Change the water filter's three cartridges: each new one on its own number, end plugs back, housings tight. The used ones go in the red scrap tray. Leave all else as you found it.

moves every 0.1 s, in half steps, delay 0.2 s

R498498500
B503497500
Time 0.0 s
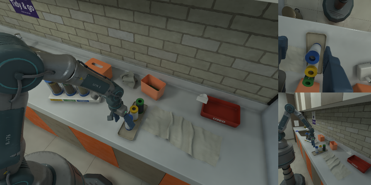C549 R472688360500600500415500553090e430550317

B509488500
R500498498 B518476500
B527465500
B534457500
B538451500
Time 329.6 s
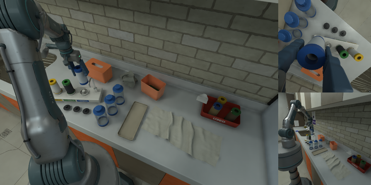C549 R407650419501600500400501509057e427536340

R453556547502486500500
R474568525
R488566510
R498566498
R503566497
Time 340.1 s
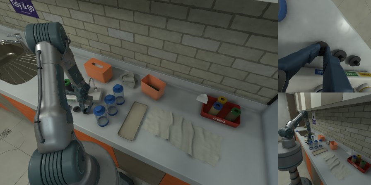C549 R406719398481598501402481503015e424565368

R501498496500500500490
hold
hold
hold
R502486498
R502474498
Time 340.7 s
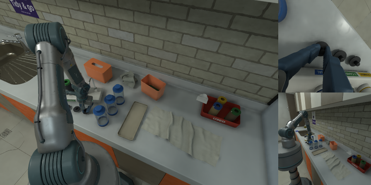C549 R406719398481598501402481504014e424565368

R500456498
R499446496
R500432498
R500426498
R498420502
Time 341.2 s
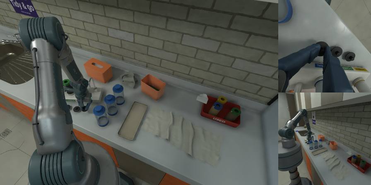C549 R406710398481598501402481503014e425559364

R492420507
R483416515
R472410525
R464406533
R461408541
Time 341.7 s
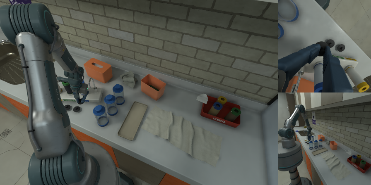C549 R404691400481598501402481504014e427546353

R467422558
R476440575
R488466594
R499488600
R505502591
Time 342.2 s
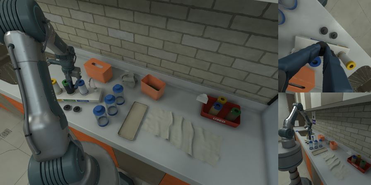C549 R396672415482598500402482504014e425542347

R505508573
R503520544
R502532519
R502532502
R500524498
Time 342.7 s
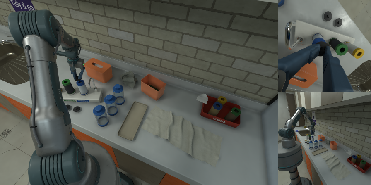C549 R396674434481598500402481504014e425553359

R501510496
hold
hold
R502500498
R502502498
R502504498
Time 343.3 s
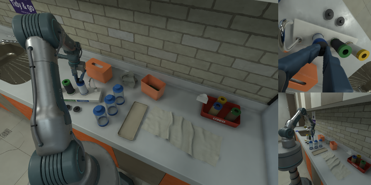C549 R397679434481598501402481504014e425555361

R502504498
R501504496
R501504496
R501504496
R500502498
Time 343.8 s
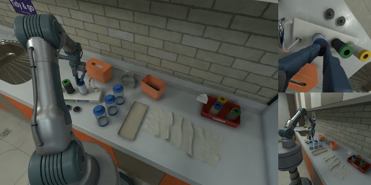C549 R397681435481598500402481504014e425557362

hold
hold
hold
R501500496
R500502498
R500504498
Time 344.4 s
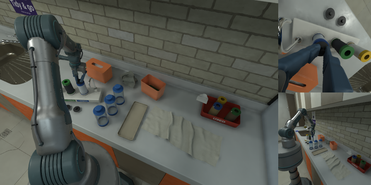C549 R397682435481598501402481504014e425557362

R500504498
R503504497
R503504495
hold
R501504496
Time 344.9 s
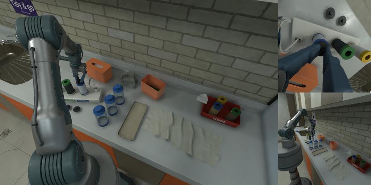C549 R397683435481598501402481503014e425558363

hold
hold
R501500496
R501498496500500500514
R501496496
R501496496500500500506
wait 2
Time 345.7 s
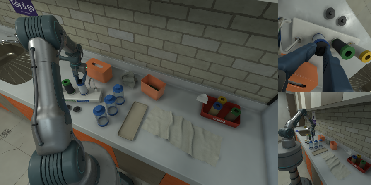C549 R397682435481598501402481503028e425558363

hold
R501496496500500500506
R499494496
R497494497502500500508
R495492497
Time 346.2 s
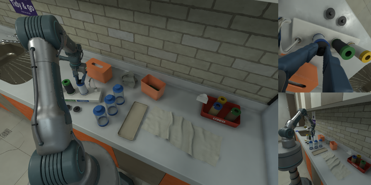C549 R397683435481598500402481503020e425558363

R495488497
hold
hold
hold
R500488498
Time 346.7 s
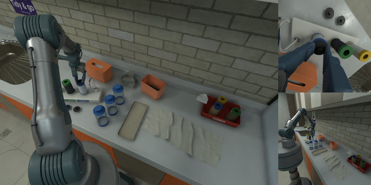C549 R396681434481598501402481503028e424557362

R500478498
R501462496
R501456488
R495462464
R489478436
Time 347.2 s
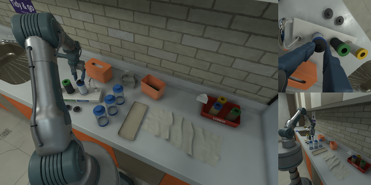C549 R396677434481598501402481503028e425555360

R484494411
R484506403
R481528406
R479550418
R481572437
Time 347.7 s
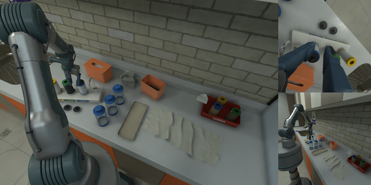C549 R393674417481598502402481503028e424545351

R482586451
R485592464
R488590471498500500503
R494578480500500500503
R497568487500500500503
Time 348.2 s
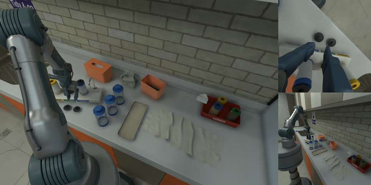C549 R388694404481598501402481503028e418549353

R498558491502500500494
R499552494
R501546496
R500542498
R500532498
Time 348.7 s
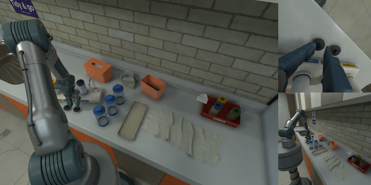C549 R387711402482598501402481503026e413561362

R501522496
R502510498
hold
hold
hold
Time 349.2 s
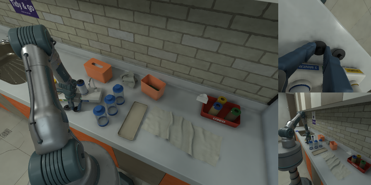C549 R387718402481598501402481503026e412567365

R503498497
R507502497500500502503
R509504498
R507504497
R503500497500500500495
hold
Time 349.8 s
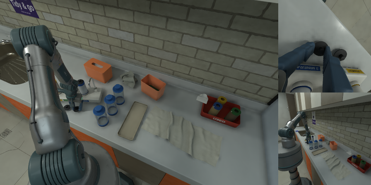C549 R388719402481598501402481503029e413568366

R501498496500500500494
R502498498500500500494
hold
hold
hold
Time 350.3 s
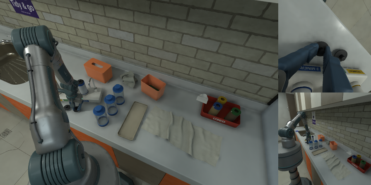C549 R388719402481598500402481503019e413568366

R501498496502500500497
hold
R501498496500500500497
hold
hold
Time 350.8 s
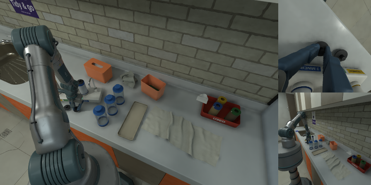C549 R389719402481598501402481503015e413568366

hold
R500496498500500500495
R500496498500500500504
hold
R501498496
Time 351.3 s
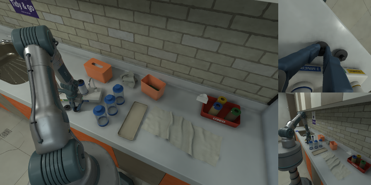C549 R388719402481598500402481503015e413568367

R501498496502500500490
hold
hold
hold
R500490498
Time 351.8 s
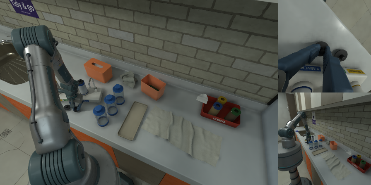C549 R388719402481598501402481503014e413568366

R500480498
R500462498
R500450498
R501438496
R499432496
R495428497
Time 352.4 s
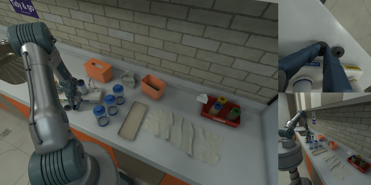C549 R388713402481598501402480503014e414563364

R490426500
R481424502
R472420508
R458418516
R450416522
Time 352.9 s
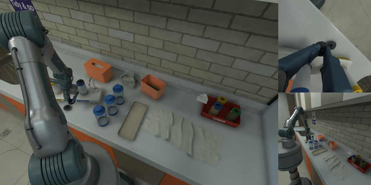C549 R386696403481598501402481503014e416551354

R447418528
R450422534500500500500
R463444558
R481466580
R496486593
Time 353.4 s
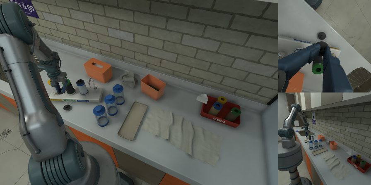C549 R376678408481598501402481503014e414545347

R503494591
R503502574
R500510557
R499522533
R501530513
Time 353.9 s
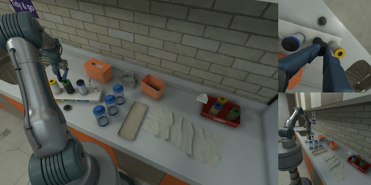C549 R372672430481598500402481504014e413554356

R502528498
R501520496
hold
R498502498
hold
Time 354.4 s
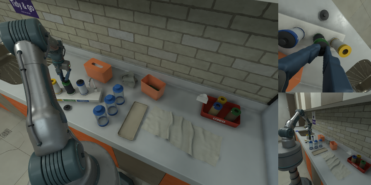C549 R372678435481598501402481503014e412560361

R501498496
hold
R501498496
R498500498
R497502497
R498504498
R500504498
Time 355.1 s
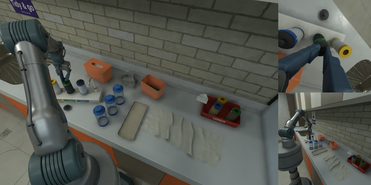C549 R372679435481598501402481503014e412561361

R500504498
R501502496
R501502496
R501500496
hold
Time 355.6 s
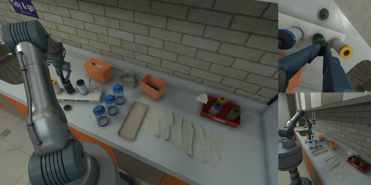C549 R371681435481598501402481503014e412562362

R501498496
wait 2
R501500496
R500502498
R500504498
R500502498
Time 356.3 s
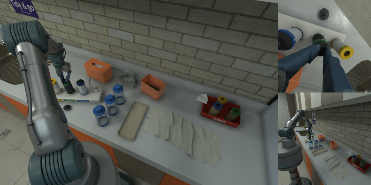C549 R371682435481598501402481503014e412562362

R501502496
R501504496
hold
hold
R503500497
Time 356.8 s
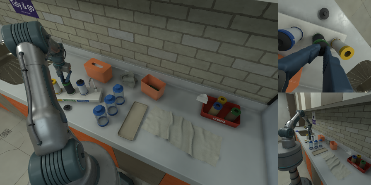C549 R371683435481598501402481503014e412563363

R503496497500500500515
hold
R501496496500500500504
hold
hold
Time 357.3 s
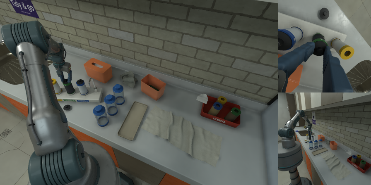C549 R372682435481598501402481503029e412563362

hold
R500496498500500500507
R500494498
R498492498500500500508
R497490495
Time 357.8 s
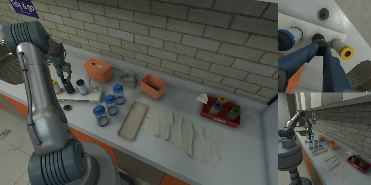C549 R371683435481598501402481504021e412563363

R495488497
hold
R498494498
hold
hold
